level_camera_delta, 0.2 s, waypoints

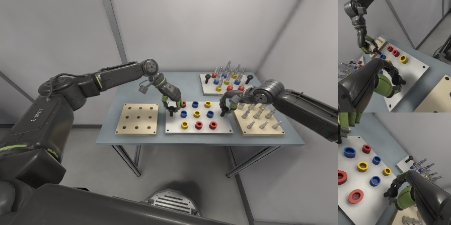R 283 471 409, 0 100 0, -28 0 96, 27, tips 14 26 124, 24 67 125, 6 67 125, -10 41 57, -21 41 52. L 13 471 412, 1 100 0, -95 1 30, 27, tips 16 -25 124, 24 -68 125, 6 -66 125, -10 -40 58, -21 -40 53. Base. Camera 551, 0 77 63, 100 0 0

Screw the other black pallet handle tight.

R500500500500544500485t502518495i498491497m500493497r499501499l500501499 L501500499500544501485t500484496i498508498m500508497r500499499l500500499 B500500500
